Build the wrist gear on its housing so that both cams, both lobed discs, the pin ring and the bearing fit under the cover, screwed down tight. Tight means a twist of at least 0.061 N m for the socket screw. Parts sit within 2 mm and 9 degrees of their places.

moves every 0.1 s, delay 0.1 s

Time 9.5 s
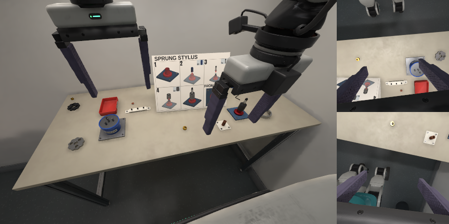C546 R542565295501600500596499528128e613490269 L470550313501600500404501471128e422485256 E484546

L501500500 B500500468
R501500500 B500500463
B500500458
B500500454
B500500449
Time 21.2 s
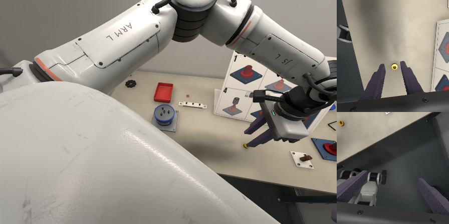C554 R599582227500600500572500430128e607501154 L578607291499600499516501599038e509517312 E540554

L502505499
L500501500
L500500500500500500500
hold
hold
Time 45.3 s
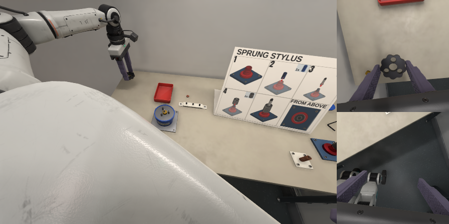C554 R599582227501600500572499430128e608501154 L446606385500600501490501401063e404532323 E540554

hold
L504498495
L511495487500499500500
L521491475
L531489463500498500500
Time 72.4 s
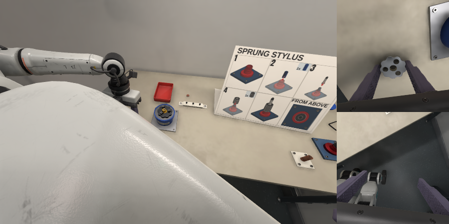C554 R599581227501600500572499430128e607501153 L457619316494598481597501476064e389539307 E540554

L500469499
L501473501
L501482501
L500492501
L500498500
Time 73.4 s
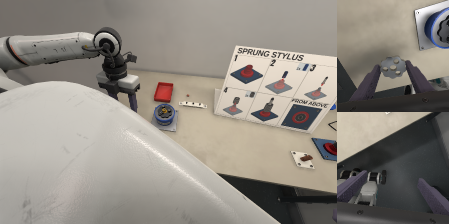C554 R599581227501600500572499430128e607501154 L460603317493598482595501470064e390538308 E540554

L541481506501527499500e541475540
L548483508501532499500e554469542
L553488510500535500500
L551496509499534500500
L546503507499531500500
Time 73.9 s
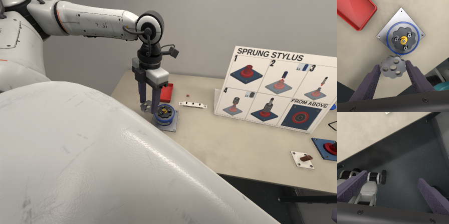C554 R599581227501600500572499430128e607501154 L484595321484598489564502423064e416525330 E540554

L533508505500523500500
L521510504500514500500
L509510502500507500500
L502509501
L500506500500500499500
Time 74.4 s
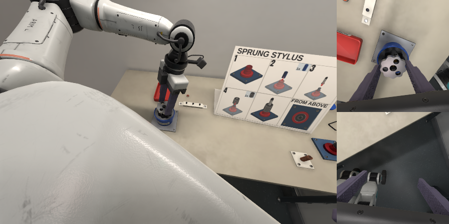C554 R599581227501600500572499430128e607501154 L497600323480598494537501407064e437522337 E540554

hold
hold
L499499500
hold
L498502500
L498505500
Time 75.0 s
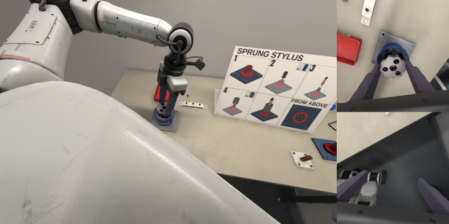C554 R599581227501600500572499430128e607501154 L497601324481598494537501407064e436523337 E540554

L498505500
L499504500
hold
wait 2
L499499499
L499497499
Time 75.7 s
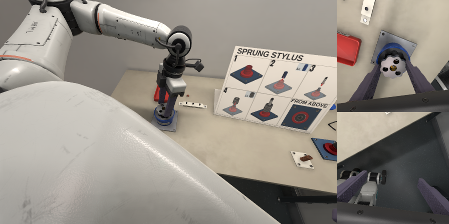C554 R599582227500600500572499430128e607501154 L497603324481598493537501407064e435524337 E540554

hold
L500500500
hold
L500502501
hold
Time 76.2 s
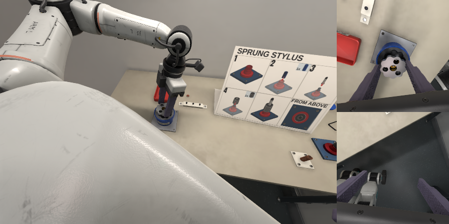C554 R599581227500600500572499430128e607501154 L496603323481598493537501407064e435524337 E540554

L499502502
hold
L499502501
L499502500
L499502499
hold
L500502498
hold
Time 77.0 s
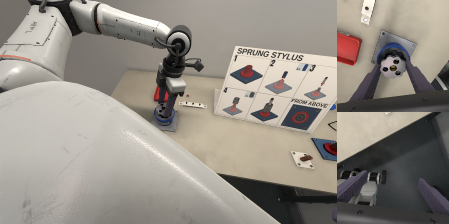C554 R599581227500600500572499430128e607501154 L496603324481598494537501407064e435524337 E540554

L501502499
L500503500
L499504500
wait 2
L500501500
L500498500
L500499500
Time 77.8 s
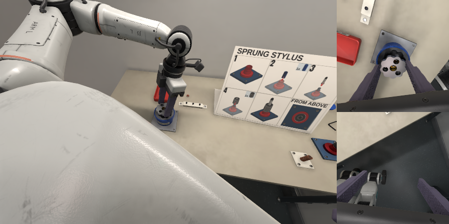C554 R599581227500600500572499430128e607501154 L496603323481598494537501407064e436524337 E540554

L500500500
L499501501
L500501501
hold
L501501500
hold
L501501499
hold
L500501498
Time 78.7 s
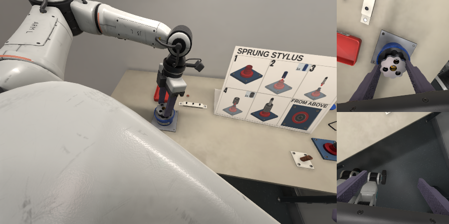C554 R599581227501600500572499430128e607501154 L497603324481598494537501407064e436524337 E540554

L499501499
L498501500
hold
L499500501500500501500
L499501501
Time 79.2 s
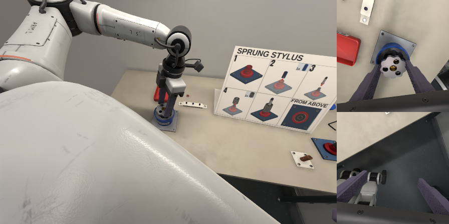C554 R599581227500600500572499430128e607501154 L496603323481598493537501407064e435524337 E540554

L499502501
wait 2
L499499500
L499497500
L499499501
L499502501
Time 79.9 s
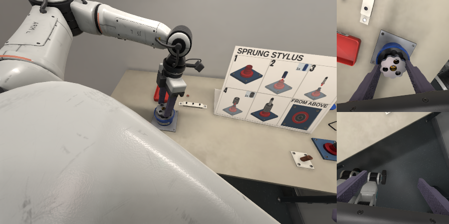C554 R599581227500600500572499430128e607501153 L496603323481598493537501407064e436524337 E540554

hold
L500502500
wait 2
L501499500
L502497500
L501497499
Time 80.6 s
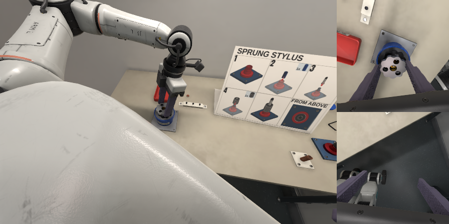C554 R599581227500600500572499430128e607501154 L496602324480598493537501407064e436524337 E540554

L500499498
L499501499
L500502499
L501502500
L502501500
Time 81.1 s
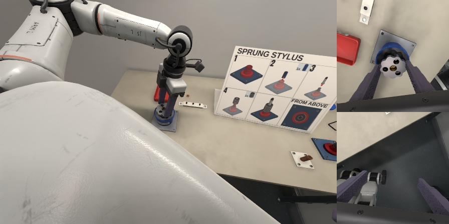C554 R599581227501600500572499430128e607501154 L497603323481598494537501407064e436524337 E540554

L502501502
L500500503
hold
L498500500
hold
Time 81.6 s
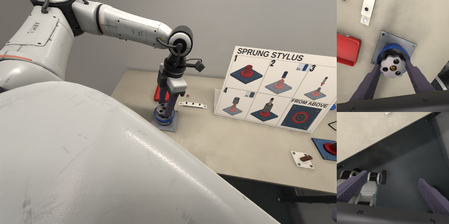C554 R599581227501600500572499430128e607501154 L497603324481598493537501407064e436524337 E540554

L499500499
hold
L500501499
L500501500e501497500
L500502501
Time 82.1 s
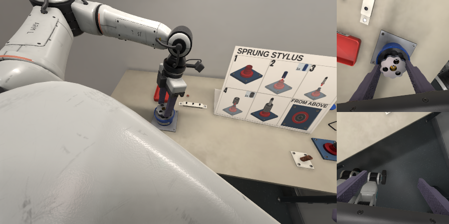C554 R599581227501600500572499430128e607501154 L497603323481598494537501407064e436524337 E540554

hold
hold
hold
L500499501
L500496501
L500497501
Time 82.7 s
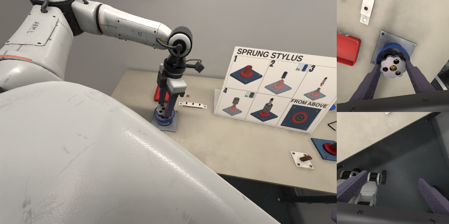C554 R599582227500600500572499430128e607501154 L497603324480598493537501407064e436524337 E540554

L500500500
L501502500
L502502500
hold
L500500499
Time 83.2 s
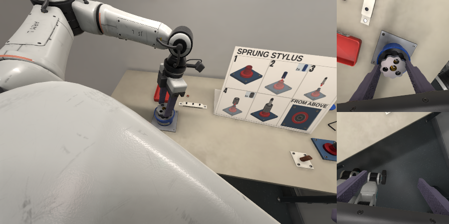C554 R599582227501600500572499430128e607501154 L497603324480598493537501407064e436524337 E540554

L499500498
hold
L499500500
L499501501
hold
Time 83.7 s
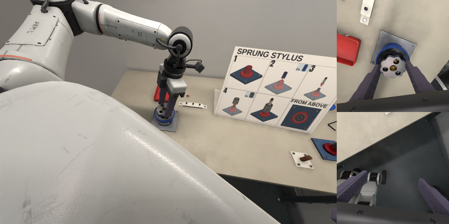C554 R599582227500600500572499430128e607501154 L497603323481598494537501407064e436524337 E540554

L500500501
L501499501
hold
L501501500
L500502499
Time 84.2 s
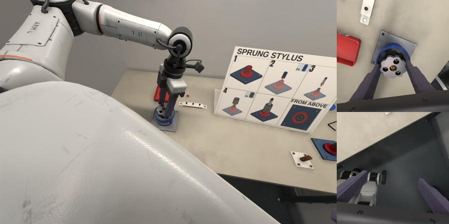C554 R599582227501600500572499430128e607501154 L497604324480598493537501407064e436524337 E540554

hold
L500500499
hold
hold
L499501500
L499501501
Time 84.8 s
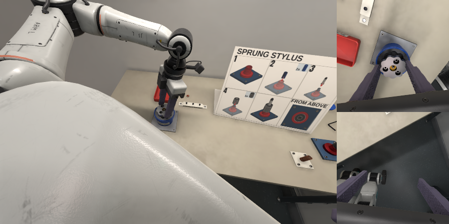C554 R599582227500600500572499430128e607501154 L497604323481598494537501407064e436524337 E540554

L499501501
L499502501
L500503501
L500502500
hold
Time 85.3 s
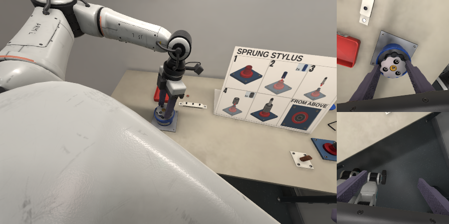C554 R599582227500600500572499430128e607501154 L497606324481598493537501407064e436525337 E540554

hold
E492498
E471493
E439486
E406478
E380471
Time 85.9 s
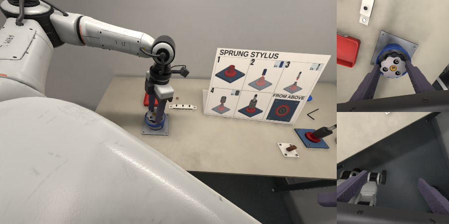C552 R598583242501600500582499442128e618502171 L482606321482598491551501414064e420526325 E531552

E366468
E366468
E379471
E405477
E440485
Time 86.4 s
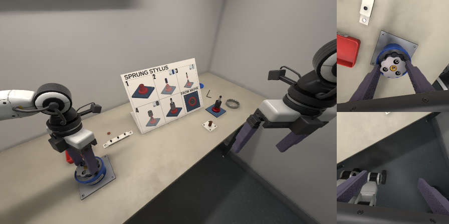C543 R566587298501600500600499508128e627505255 L426610285492598481594501466064e376530248 E492542

hold
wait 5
L500501500500500500514
L500501500500500500511
hold
L501500500
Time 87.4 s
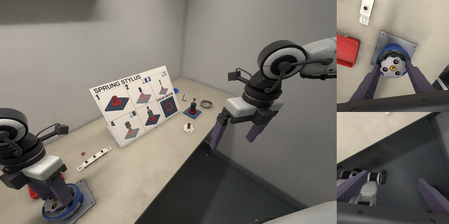C540 R555588307501600500597499523128e621506274 L418611272495598480598501481064e374531229 E483540

hold
hold
hold
hold
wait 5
L500492500
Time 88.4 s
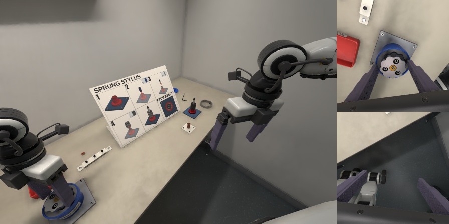C540 R555588307501600500597499523128e621506274 L418611272495598480598501481075e374531229 E483540

L501481499
L500473498
L499470498
L500476499
L500484500
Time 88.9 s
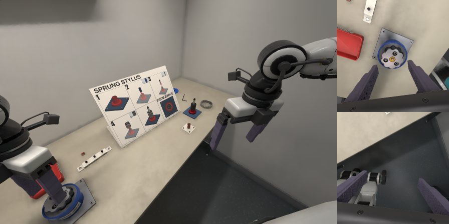C540 R555588307501600500597499523128e621506274 L418599272495598481598501481075e374527227 E483540

L500492500
hold
hold
L500495501e501494500
L500489501
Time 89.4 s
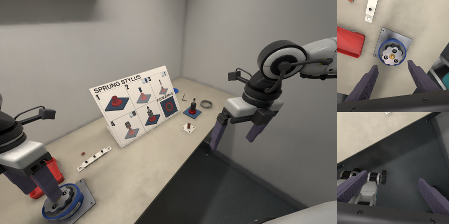C540 R555588307501600500597499523128e621506274 L418596272495598480598501481075e374526227 E483540

L500486501
L501487500
L500489500
L499492500
L500496500
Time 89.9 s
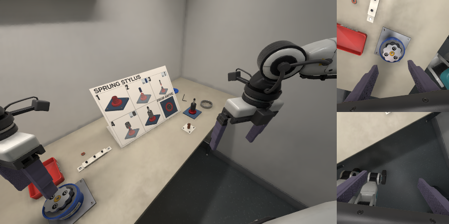C540 R555588307501600500597499523128e621506274 L418589272495598480598501481075e375523226 E483540

hold
L500500500
hold
B499500499
B494500492
B484500480
L501499499 B473501466
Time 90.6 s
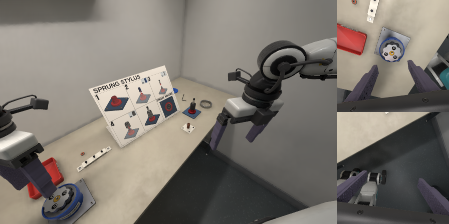C541 R555588306501600500597499523128e621506273 L419589272495598480598501481075e375522226 E483540

R502499498 B463502453
R501499498500501500500 L501499499 B454502442
R501500499 B448503434
R501500499 B445504430
L500500500 B444504429
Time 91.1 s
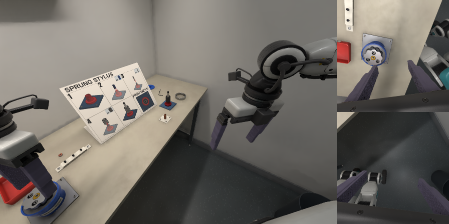C541 R555588306501600500598499522128e621507273 L419589272495598480598501481075e375522226 E483540

B446503430
B449503434
B454503441
B462502451
B472501463
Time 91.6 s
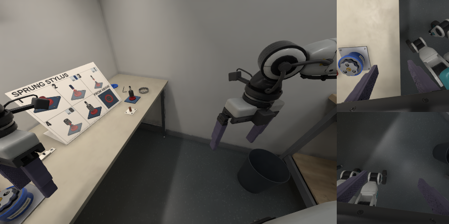C540 R555588307500600500598500522128e621507274 L419589272495598480598501481075e375522227 E483540

L499501501 B483501477
B494500490
R498500501 L498501500 B504500497
B513500497
B522500494
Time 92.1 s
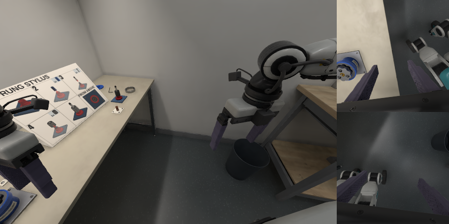C540 R555588307500600500598500522128e621507274 L418589272495598480598501481075e375523227 E483540

L500500501 B531499490
R500501502 B539499487
B546499485
B552500483
B558499482
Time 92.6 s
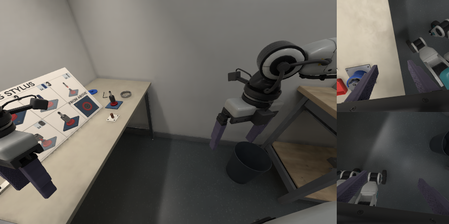C540 R555588307501600500598499522128e621506274 L418589272495598480598501481075e375523226 E483540

B562499480
B565499479
B567499479
L500500500 B568498479
B567498478
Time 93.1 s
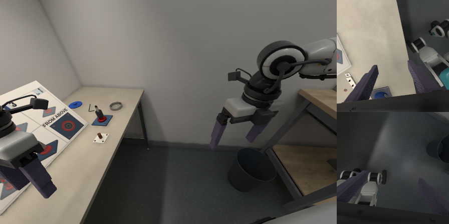C540 R555588307501600500598499522128e620506277 L418589272495598480598501481075e374522231 E483540

R501500500 B566499479
B563499480
B558499481
B553499483
R500500499 B547499485
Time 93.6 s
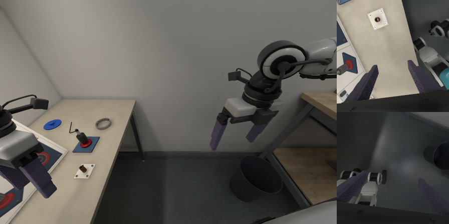C541 R555588307501600500598499522128e621506274 L419589272495598480598501481075e375522226 E483540

B540500487
B531500490
B523500493
B514500496
B506500498
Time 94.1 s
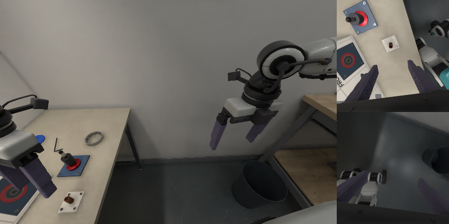C541 R555588306501600500598499522128e621506274 L418589272495598480598501481075e375522226 E483540

B501500502
B499500508
B500500515
B501500521
B501500526
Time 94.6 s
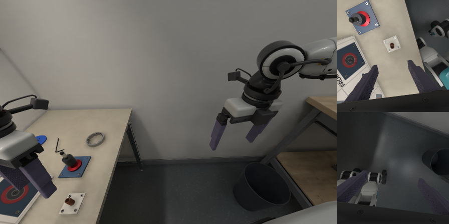C540 R554588307501600500598499522128e620506275 L418589272495598480598501481075e374522225 E483540

L499500499 B500500532
B500500538
R499500500 B500500543
R499500501500499500500 B500500547
B500500552
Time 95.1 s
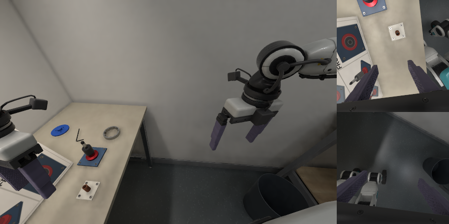C540 R554588307501600500598499522128e621506274 L418589272495598480598501481075e375523226 E483540

B500500557
B500500562
B500500566
B500500569
B500500572
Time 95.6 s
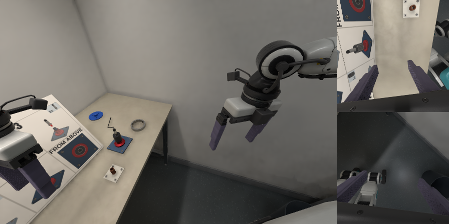C540 R554588307501600500597499523128e620506274 L418589272495598480598501481075e375523226 E483540

L500500499 B500500575
R499500500 B500500578
B500500580
B500500581
B500500582
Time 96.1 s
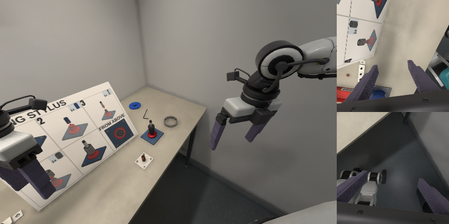C540 R554588307501600500597499523128e620506274 L418589271495598480598501481075e374523226 E483540

B500500583
B500500584
B500500584
B500500584
B500500583
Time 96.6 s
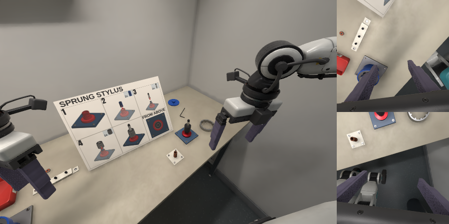C540 R554588307501600500597499523128e620506274 L418589271495598480598501481075e374523226 E483540

B500500581
B500500579
B500500577
B500500575
B500500572
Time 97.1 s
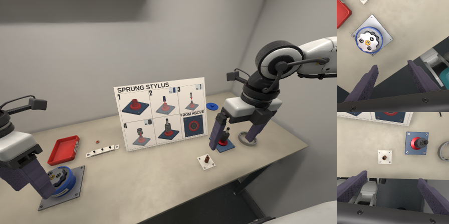C540 R554588307501600500597499523128e620506274 L418589271495598480598501481075e374523226 E483540

B500500569
B500500565
B500500561
B500500556
R501500500 B500500552
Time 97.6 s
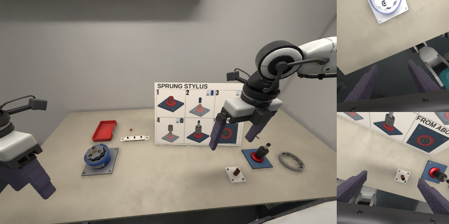C540 R554588307501600500597499523128e620506274 L418589271495598480598501481075e375523226 E483540

L500500501 B500500547
B500500542
B500500537
B500500531
B500500525
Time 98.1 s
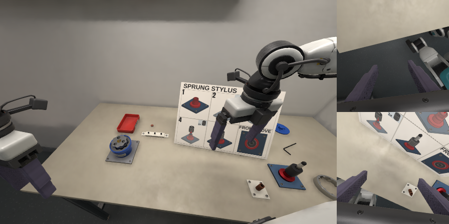C540 R554588307501600500597499523128e620506274 L418589272495598480598501481075e375523226 E483540

L501500500 B500500519
B500500514
R501500499 B500500508
hold
hold
